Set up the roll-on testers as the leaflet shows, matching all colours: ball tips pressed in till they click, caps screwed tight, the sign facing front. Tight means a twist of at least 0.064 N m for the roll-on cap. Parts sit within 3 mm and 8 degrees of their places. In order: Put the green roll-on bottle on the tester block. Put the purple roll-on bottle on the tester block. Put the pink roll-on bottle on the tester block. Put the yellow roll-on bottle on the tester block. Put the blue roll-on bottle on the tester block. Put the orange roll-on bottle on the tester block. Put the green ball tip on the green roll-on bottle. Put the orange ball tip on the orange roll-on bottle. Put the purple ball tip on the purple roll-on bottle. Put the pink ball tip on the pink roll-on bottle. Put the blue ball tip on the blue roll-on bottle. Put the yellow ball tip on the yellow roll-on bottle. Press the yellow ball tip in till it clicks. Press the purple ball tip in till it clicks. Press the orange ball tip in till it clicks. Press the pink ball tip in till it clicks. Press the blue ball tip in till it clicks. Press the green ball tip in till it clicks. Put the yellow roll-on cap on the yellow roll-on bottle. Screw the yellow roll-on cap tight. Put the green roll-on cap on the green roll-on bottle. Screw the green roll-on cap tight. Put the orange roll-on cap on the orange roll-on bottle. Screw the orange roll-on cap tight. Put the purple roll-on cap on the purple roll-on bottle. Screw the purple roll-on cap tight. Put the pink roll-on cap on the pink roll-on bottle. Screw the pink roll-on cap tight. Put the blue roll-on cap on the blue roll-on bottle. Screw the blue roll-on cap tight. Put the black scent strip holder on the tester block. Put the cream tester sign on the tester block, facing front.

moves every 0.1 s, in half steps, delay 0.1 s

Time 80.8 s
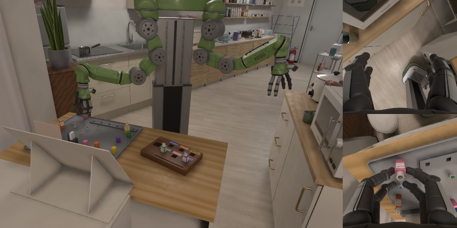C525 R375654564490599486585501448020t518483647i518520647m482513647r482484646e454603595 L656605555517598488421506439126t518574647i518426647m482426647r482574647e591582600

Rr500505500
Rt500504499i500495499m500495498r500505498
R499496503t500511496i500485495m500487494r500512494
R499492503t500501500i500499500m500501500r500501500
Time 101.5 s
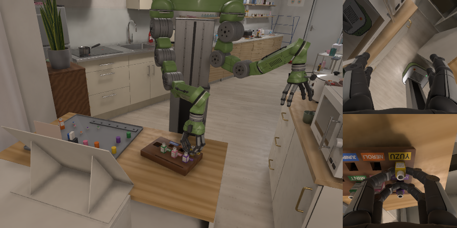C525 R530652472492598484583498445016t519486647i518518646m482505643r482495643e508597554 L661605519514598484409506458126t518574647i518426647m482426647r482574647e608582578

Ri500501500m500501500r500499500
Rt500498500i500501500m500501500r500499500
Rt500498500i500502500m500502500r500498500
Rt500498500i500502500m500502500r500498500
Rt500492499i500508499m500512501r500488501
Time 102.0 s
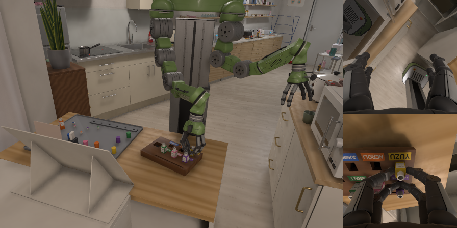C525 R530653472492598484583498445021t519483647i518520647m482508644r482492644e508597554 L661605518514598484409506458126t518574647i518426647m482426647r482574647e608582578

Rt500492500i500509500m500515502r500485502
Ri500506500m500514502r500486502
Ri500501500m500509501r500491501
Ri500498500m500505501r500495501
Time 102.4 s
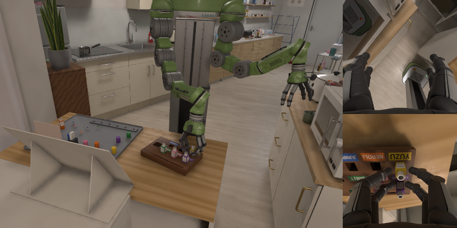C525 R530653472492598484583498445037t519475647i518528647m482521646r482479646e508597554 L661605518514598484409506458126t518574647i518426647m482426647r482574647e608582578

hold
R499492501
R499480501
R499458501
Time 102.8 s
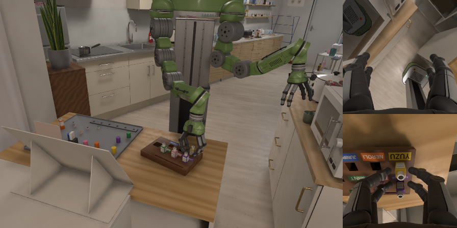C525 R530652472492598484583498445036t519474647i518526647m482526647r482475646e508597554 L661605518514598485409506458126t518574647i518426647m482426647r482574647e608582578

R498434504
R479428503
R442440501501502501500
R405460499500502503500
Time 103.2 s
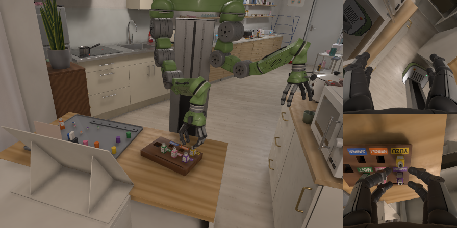C525 R529640472492598484583498445036t519474647i518526647m482526647r482475646e507594553 L662605518514598485409506458126t518574647i518426647m482426647r482574647e608582578

R380482500
R370496501500500503500
R368500499
R370498498499500501500
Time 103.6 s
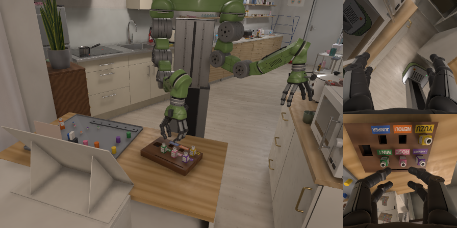C525 R505635471491598483583498444036t519474647i518526647m482526647r482475646e497595555 L661605518514598484409506459126t518574647i518426647m482426647r482574647e608582578

R371498499497502503500
R371498499
R371498499498500504500
R368498499498500504500
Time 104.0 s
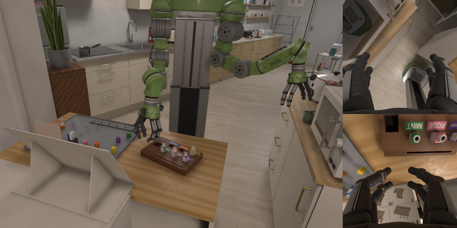C525 R477635470490598482583498444036t519474647i518526647m482526647r482475646e486596556 L661605518514598484409506458126t518574647i518426647m482426647r482574647e608582578

R368500499e448484490
R370498498497502503500e447480488
R373498498e446482487
R372498501497500503500e443480484
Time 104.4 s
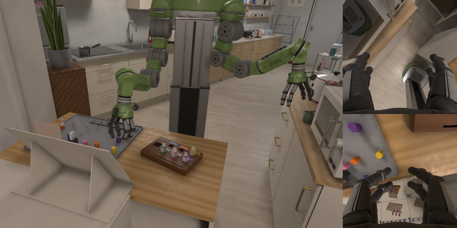C525 R448635470488597481583499444036t519474647i518526647m482526647r482475646e475593554 L661605518514598484409506458126t518574647i518426647m482426647r482574647e608582578

R371496499497500503500e442472482
R373496498497502503500e440464481
R373498498496502504500
R390512499
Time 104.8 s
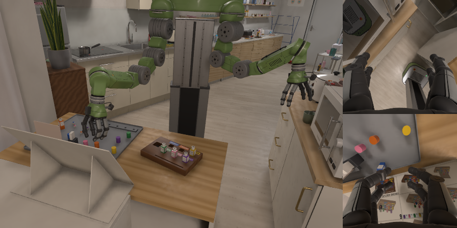C525 R420635469487597480582499443036t519474647i518526647m482526647r482475646e461587550 L661605518514598484409506458126t518574647i518426647m482426647r482574647e608582578

R418536501
R452544503
R482536500
R500522500
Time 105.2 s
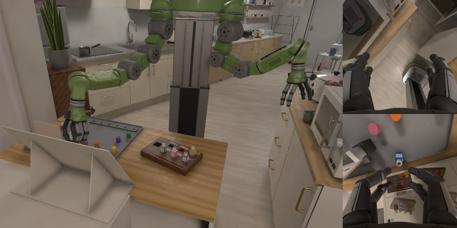C525 R400641469486597479582499443036t519474647i518526647m482526647r482475646e451581547 L661605518514598484409506458126t518574647i518426647m482426647r482574647e608582578

R504510502
R504500502
hold
hold
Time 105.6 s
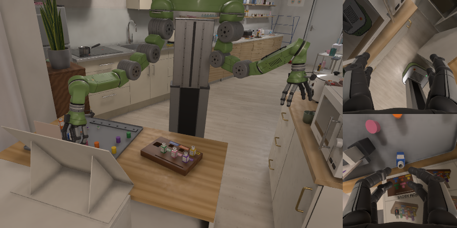C525 R400644468486597479582500443036t519474647i518526647m482526647r482475646e451581547 L661605518514598484409506458126t518574647i518426647m482426647r482574647e608582578

hold
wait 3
R505506503
R507516505500502503500
R505528503
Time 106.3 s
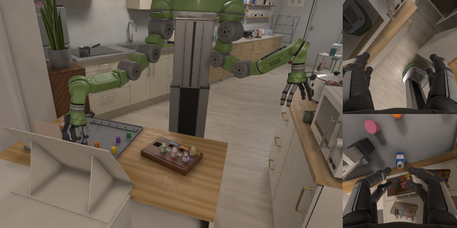C525 R400645468486597479582500443036t519474647i518526647m482526647r482475646e451582547 L661605518514598484409506458126t518574647i518426647m482426647r482574647e608582578

R503534503500500500500
R501528501
R500522503
hold
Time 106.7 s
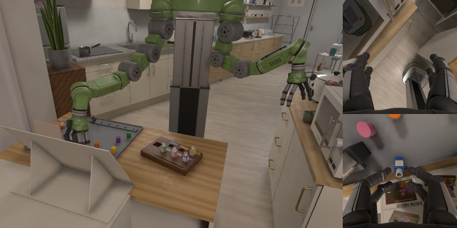C525 R401652469485597479582500443036t519474647i518526647m482526647r482475646e452583547 L661605518514598484409506458126t518574647i518426647m482426647r482574647e608582578

R501502504
hold
hold
Rt500504500i500497500m500497500r500502500
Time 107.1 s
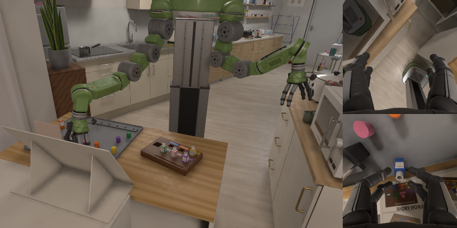C525 R401653469485597479582500443036t519474647i518526647m482526647r482475646e452583547 L661605519514598484409506458126t518574647i518426647m482426647r482574647e608582578

R501498501t500506500i500495500m500495500r500505500
Rt500506500i500495500m500495500
Rt500506500i500495500m500495500r500505500
Rt500506500i500495500m500495500r500505500
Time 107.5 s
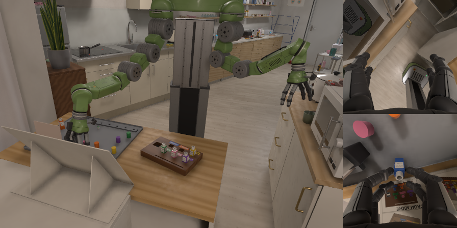C525 R401653468485597479582500443025t519480647i518522647m482521647r482479646e452583547 L661605518514598485409506458126t518574647i518426647m482426647r482574647e608582578

Rt500506500i500495500m500495500r500505500
Rt500501500i500498500m500495500r500505500
Ri500500499m500495500r500505500
Rm500495500r500505500
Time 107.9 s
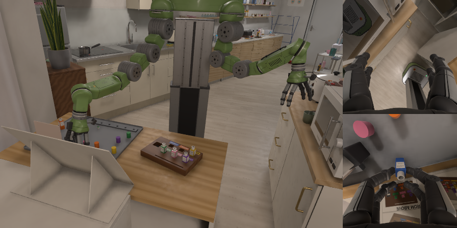C525 R401653468485597479582500443020t519484647i518519647m482516647r482484646e452583547 L661605519514598484409506458126t518574647i518426647m482426647r482574647e608582578

Rm500495500r500505500
Rt500505499i500495499m500496499r500503499
Rt500511496i500486496m500489495r500510495
Rt500516493i500478492m500482491r500517491
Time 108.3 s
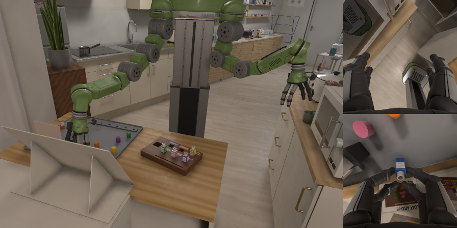C525 R401654468485597479582500443018t519485647i518519646m482510646r482490646e452583547 L661605518514598485409506458126t518574647i518426647m482426647r482574647e608582578

R501494501t500516492i500476490m500482490r500518491
R501490501t500517493i500476490
R503486503m500485492
R504482504
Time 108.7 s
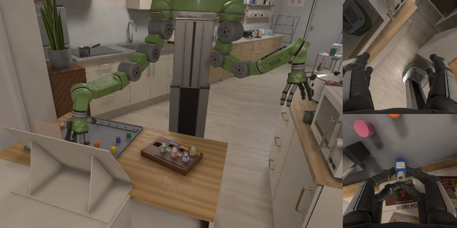C525 R401652468485597479582500443016t519486646i518518646m482505644r482494643e452583547 L661605518514598484409506458126t518574647i518426647m482426647r482574647e608582578

R507472505
R510464505
R512470505
R510480505
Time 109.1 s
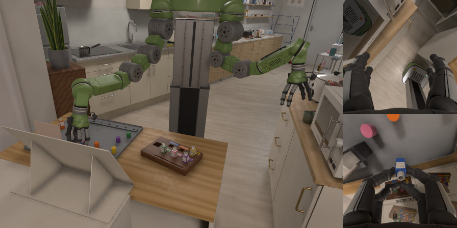C525 R402647469485596479582500443016t519486647i518518646m482505644r482494643e453584548 L661605518514598485409506458126t518574647i518426647m482426647r482574647e608582578

R505490503
hold
R501498501
hold
R501496501
R503486503
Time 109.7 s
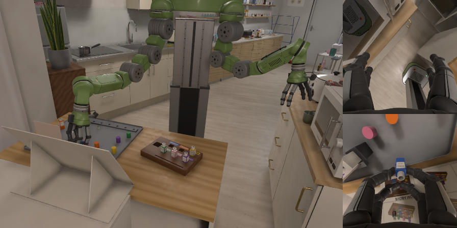C525 R403645469485597479582500443016t519486647i518518646m482505644r482494643e454585548 L661605518514598485409506458126t518574647i518426647m482426647r482574647e608582578

R510476505
R538474509
R570478516
R599488522
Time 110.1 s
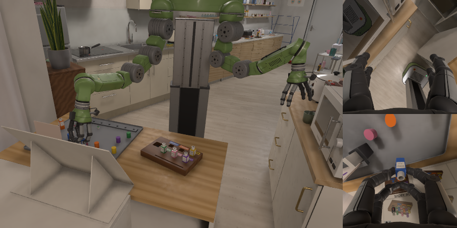C525 R407641470485596479582500443016t519486647i518518646m482505644r482494643e456586550 L661605518514598485409506458126t518574647i518426647m482426647r482574647e608582578

R619496526
R626500527
R627500526
R625500526500498497500
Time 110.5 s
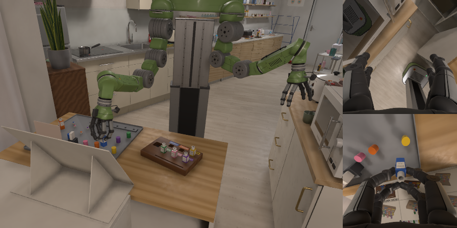C525 R431640475484596478582500443016t519486647i518518646m482505644r482494643e469596558 L661605519514598485409506458126t518574647i518426647m482426647r482574647e608582578

R625502526
R626502527
R626500527
R627500526
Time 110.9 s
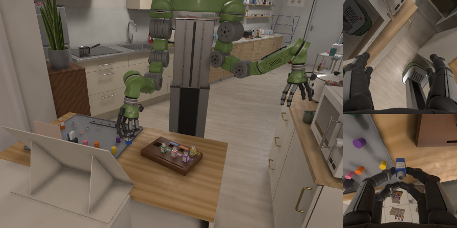C525 R458640480485596478582500443016t519486647i518518646m482505644r482494643e481602567 L661605518514598485409506458126t518574647i518426647m482426647r482574647e608582577

R627500526
R626500527
R622500526500500497500
R606504523
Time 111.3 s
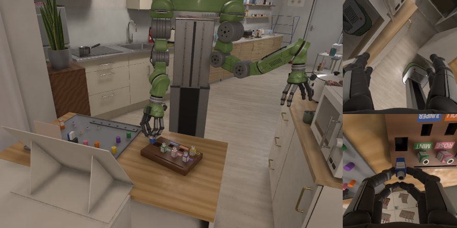C525 R486640485485596478582500443016t519486647i518518646m482505644r482494643e491605572 L661605518514598485409506458126t518574647i518426647m482426647r482574647e608582577

R584506519
R550514512
R521520506
R504514504
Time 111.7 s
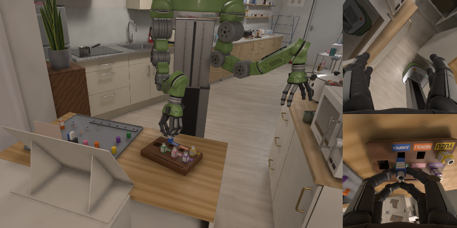C525 R505642489485596478582499443016t519486647i518518646m482505644r482494643e496606574 L662605518514598485409506458126t518574647i518426647m482426647r482574647e608582577

R500504503
R497500503
hold
hold
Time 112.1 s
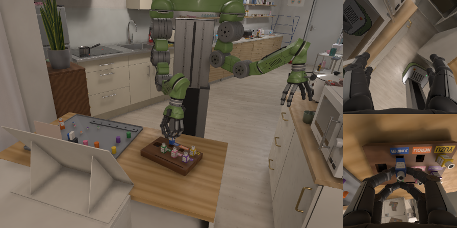C525 R506644489486597478582499443016t519486647i518518646m482505644r482494643e496606575 L661605518514598484409506458126t518574647i518426647m482426647r482574647e608582577

hold
hold
R496498501
hold
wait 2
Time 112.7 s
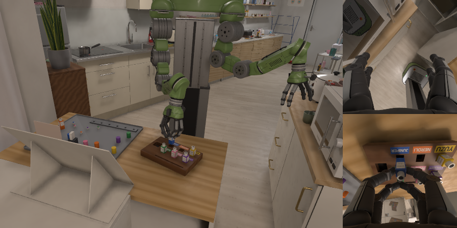C525 R505644489486597478582499443016t519486647i518518646m482505644r482494643e496606575 L661605518514598484409506458126t518574647i518426647m482426647r482574647e608582577

R497506503500498500500
R496514501
R496520501
R499520501499500501500
R500520503
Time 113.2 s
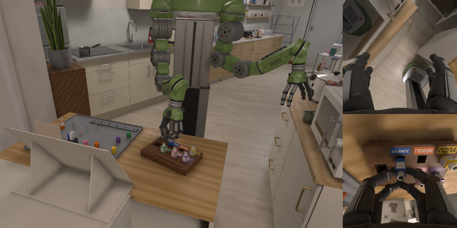C525 R505646489486597478583499444016t519486647i518518646m482505644r482494643e496607575 L661605518514598484409506458126t518574647i518426647m482426647r482574647e608582577

R498520504
R497520503
R497516503
R499508501
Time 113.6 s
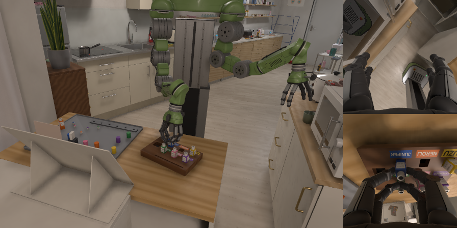C525 R505651489485596478583500444016t519486647i518518646m482505644r482494643e496609576 L661605518514598484409506458126t518574647i518426647m482426647r482574647e608582577

hold
hold
Rt500512495i500481493m500489495r500512495
Rt500504498i500493498m500496498r500504498
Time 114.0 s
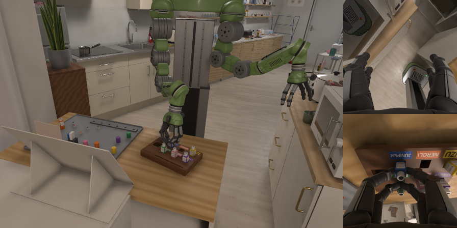C525 R505652489486596477583499444017t519485647i518519646m482506644r482494644e496609576 L661605518514598484409506458126t518574647i518426647m482426647r482574647e608582577

Rt500499500i500501500m500501500r500499500
Rt500499500m500501500r500499500
Rt500499500i500502500m500501500r500498500
Rt500498500i500502500m500502500r500498500
Rt500494500i500505500m500508501r500492501
Rt500490500i500510500m500516502r500485502
Ri500508500m500515502r500486502
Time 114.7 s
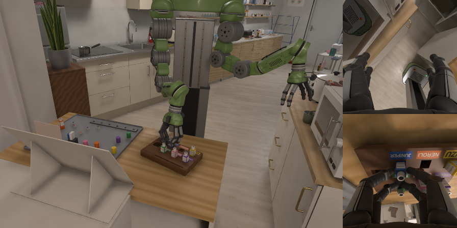C525 R505652489486596478583499444027t519480647i518523646m482511645r482488645e496609576 L661605518514598485409506458126t518574647i518426647m482426647r482574647e608582577

Ri500503500m500511501r500490501
Ri500499500r500495501
Ri500497500m500503500
R497496503r500498500
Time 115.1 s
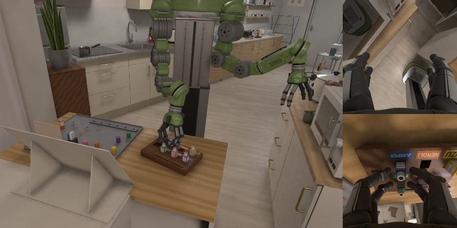C525 R505652489485596477583499444038t519474647i518528647m482525646r482476646e496609576 L661605518514598484409506458126t518574647i518426647m482426647r482574647e608582577

R497486503
R499472501r500499500
R499446501
R493426504
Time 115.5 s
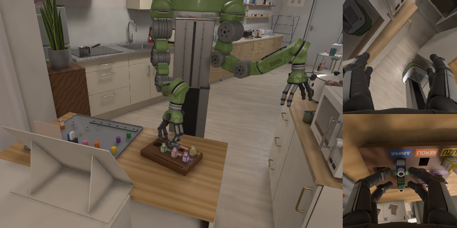C525 R505648489486596477583499444037t519474647i518526647m482526646r482474646e496608576 L661605518514598485409506458126t518574647i518426647m482426647r482574647e608582577

R461432513
R426450522501502499500
R396474531503504497500
R376492535
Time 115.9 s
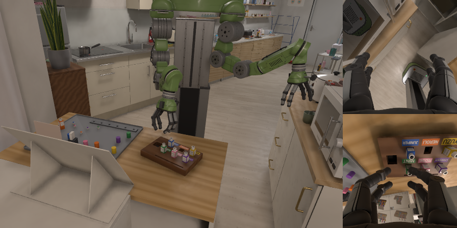C525 R494635492486596477582498443036t519474647i518526647m482526646r482474646e493605576 L662605518514598485409506458126t518574647i518426647m482426647r482574647e608582577

R370500537503504500500
R373500538503504500500
R375500536503504500500
R375500536503504500500e470492508
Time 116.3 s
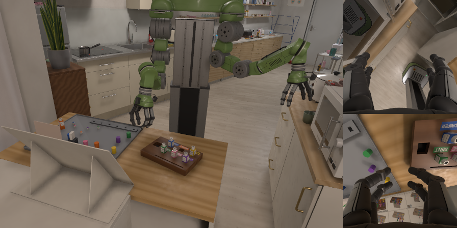C525 R467635500487597479581498442036t519474647i518526647m482526646r482474646e486606582 L661605519514598484409506458126t518574647i518426647m482426647r482574647e608582577

R372500536503504500500e469490504
R373500538503504500500e467490499 Le500502500
R372500539503504500500
R373500538501504501500
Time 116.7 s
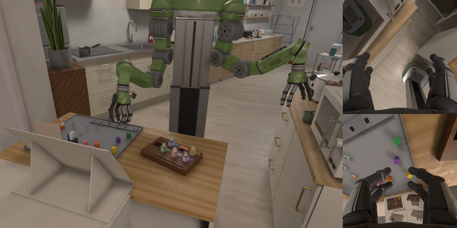C525 R439635508488598481580498439036t519474647i518526647m482526646r482474646e479604583 L661605518514598484409506458126t518574647i518426647m482426647r482574647e608582577

R373502538501504501500
R373500538503504500500
R373498538503504500500
R375500536501504501500
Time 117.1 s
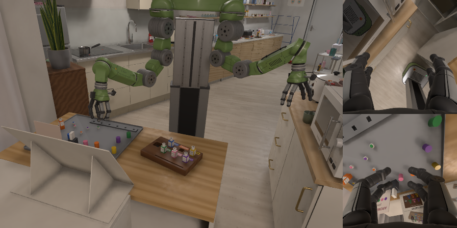C525 R412635516489598483578498437036t519474647i518526647m482526646r482474646e468602581 L661605518514598484409506458126t518574647i518426647m482426647r482574647e608582577

R375500536501504501500
R373498538503504500500
R373498538503504500500
R376498538501504501500
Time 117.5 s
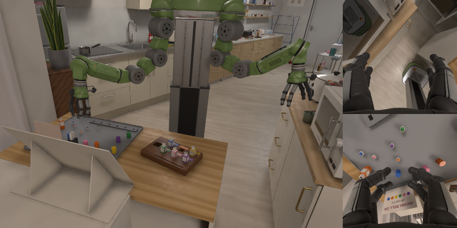C525 R384636523489598485576499435036t519474647i518526647m482526646r482474646e453596577 L661605518514598484409506459126t518574647i518426647m482426647r482574647e608582577

R376498538501504501500
R382504535501504501500
R405522528501504504500
R435540520
